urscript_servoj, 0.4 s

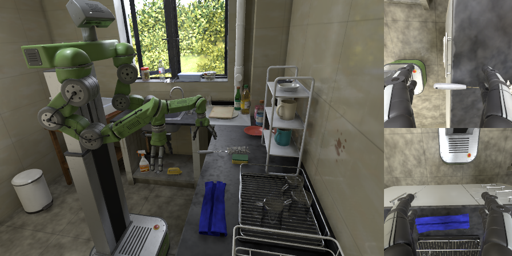R joints -13 -52 93 77 106 163 30, 366 -130 208, 0 0 -100, 0 100 0, 126, tips 18 -74 147, 18 74 147, -18 74 147, -18 -74 147. L joints 25 -22 85 29 148 104 -59, 479 378 83, 10 3 -99, 99 -2 10, 126, tips 18 74 147, 18 -74 147, -18 -74 147, -18 74 147. Torso joints 769. Camera 715 -945 739, -22 89 -40, 98 21 -5
servoj([-0.2310, -0.9059, 1.6276, 1.3366, 1.8542, 2.8517, 0.5150]) # right
rq_move(0) # right
set_thumb([0.018, -0.074, 0.147]) # right
set_index([0.018, 0.074, 0.147]) # right
set_middle([-0.018, 0.074, 0.147]) # right
set_ring([-0.018, -0.074, 0.147]) # right
servoj([0.4353, -0.3881, 1.4904, 0.5137, 2.5860, 1.8213, -1.0249]) # left
rq_move(0) # left
set_thumb([0.018, 0.074, 0.147]) # left
set_index([0.018, -0.074, 0.147]) # left
set_middle([-0.018, -0.074, 0.147]) # left
set_ring([-0.018, 0.074, 0.147]) # left
set_torso([0.769])

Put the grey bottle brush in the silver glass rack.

servoj([0.3750, -0.3862, 1.4819, 0.4777, 2.6393, 1.7361, -1.5742]) # left
